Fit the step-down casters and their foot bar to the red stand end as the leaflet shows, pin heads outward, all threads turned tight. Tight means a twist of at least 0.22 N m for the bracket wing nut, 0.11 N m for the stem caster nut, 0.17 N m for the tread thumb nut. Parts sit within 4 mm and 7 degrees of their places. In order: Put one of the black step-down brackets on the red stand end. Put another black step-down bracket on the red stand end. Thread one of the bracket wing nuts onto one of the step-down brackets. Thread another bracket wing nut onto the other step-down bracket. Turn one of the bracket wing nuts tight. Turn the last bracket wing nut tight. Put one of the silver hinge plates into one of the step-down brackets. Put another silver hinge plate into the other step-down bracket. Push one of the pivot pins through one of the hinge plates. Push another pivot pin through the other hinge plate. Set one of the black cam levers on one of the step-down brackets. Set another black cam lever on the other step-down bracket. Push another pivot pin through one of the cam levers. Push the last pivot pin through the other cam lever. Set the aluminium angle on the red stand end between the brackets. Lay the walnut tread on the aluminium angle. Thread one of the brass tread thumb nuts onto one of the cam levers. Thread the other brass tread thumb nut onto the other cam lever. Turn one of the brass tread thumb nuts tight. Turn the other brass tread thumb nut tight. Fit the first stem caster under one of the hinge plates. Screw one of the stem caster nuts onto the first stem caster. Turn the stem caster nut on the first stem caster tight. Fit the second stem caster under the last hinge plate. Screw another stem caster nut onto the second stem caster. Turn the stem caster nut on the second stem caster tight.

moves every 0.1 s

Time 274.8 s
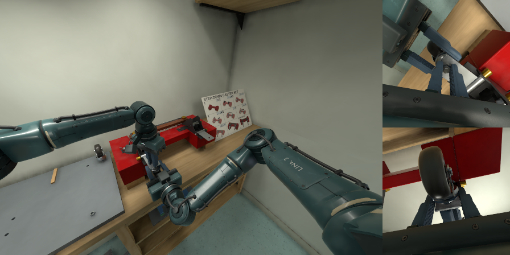C531 R463600343440501580420500440043e554560327 L465595342501600500413501549014e411538288 E485531

hold
hold
L501500500500476500510e500494499
L501500500500452500500
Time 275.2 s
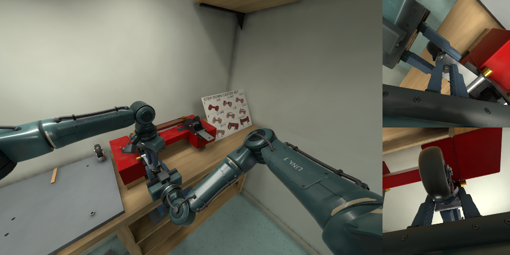C531 R463600343439501580420500439043e554560327 L465595342501600500409501541019e411537288 E485531

L501500500500440500500
L500500500500439500500e501495500
L500500500500439500500
L500499499500440500500
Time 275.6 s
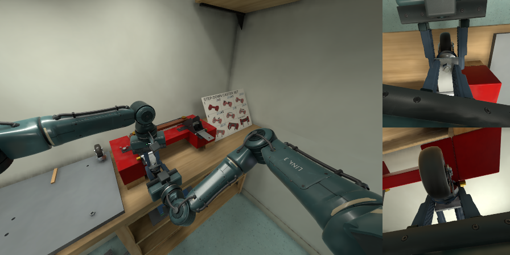C531 R463600342439501579421500439043e554560327 L465594342501600501410502457024e411535288 E485531

L500500499500440500500e500498500
L499500500500439500500
L500500500500439500500e502493500
L501500500499439500500
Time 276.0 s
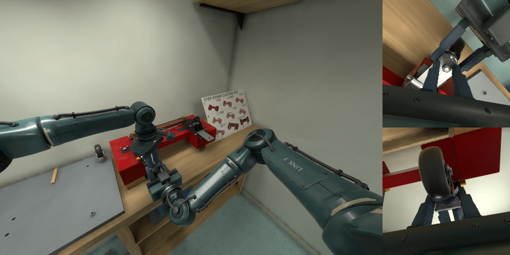C531 R463600343439501580420500439043e554560327 L465595342501600501474501403024e411534288 E485531

L501500500500439500500
L500500500500439500500e500496499
L499500499500439499500
R500499500 L500500500500439499500e501492499
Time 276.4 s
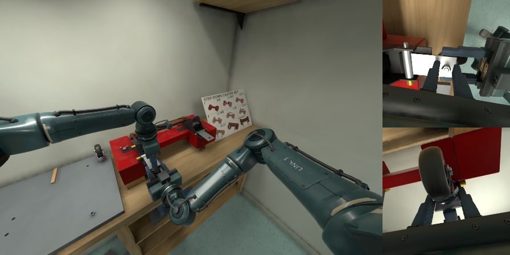C531 R463600343439501579420500439043e554560327 L465595342501600501558500418024e412532288 E485531

L500500500500440500500
L501499500500440500500
L500500499500439500500e502494500
L499500499500439499500
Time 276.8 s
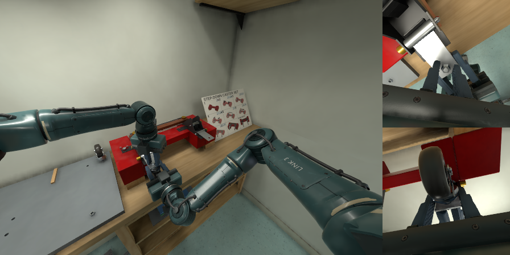C531 R463600343439501579420500439043e554560327 L465595342501600501600499490024e413530287 E485531

L500500500500439499500e502491499
L500500500499447500476
L501500500499486500500
L500500500500531500500
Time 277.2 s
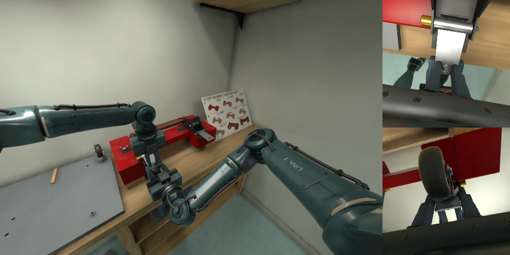C531 R463600343439501580420500439043e554560327 L465595342501600500587499550015e413527287 E485531

L500500500501555500500e497506500
L500500500501560500500
L500500500500560500500
L500500500500561500500e499504500
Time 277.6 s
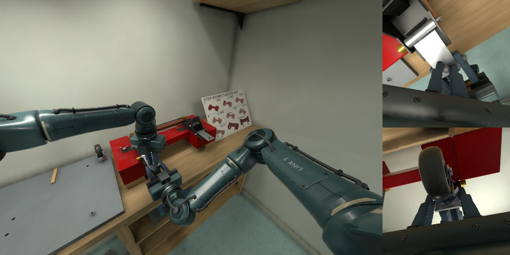C531 R463600343439501580420500439043e554560327 L465595342501600501596499471014e412531288 E485531

L500500500500561500500
L500499500501561500500
L500500500501560500500
L500500500501560500500e499502500
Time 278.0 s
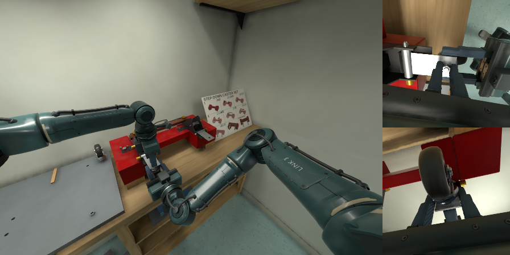C531 R463600343439501580420500439043e554560327 L465594342502600500540500408014e412533288 E485531

L500500500501560501500
L500500500501560501500
L500500500500561500500
L500500500500561500500e499504500
